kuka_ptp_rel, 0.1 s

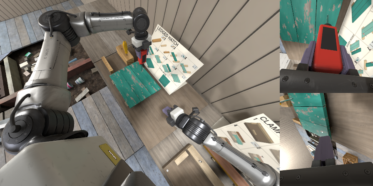R joints 73 39 -93 132 52 -47 -63, 377 -2 205, 19 68 -71, -19 -68 -71, 0. L joints 94 55 -94 96 99 -85 115, 539 312 276, -4 -13 -99, 96 -27 0, 42. Torso joints 343. Base. Head 41 68. Camera 203 38 707, 28 25 -93, 66 -75 0

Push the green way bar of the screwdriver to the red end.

L: PTP_REL {A1 -0.25, A2 0.79, A3 0.34, A4 -2.32, A5 -0.01, A6 -0.64, A7 -3.04}
L: GRIP(30.5)
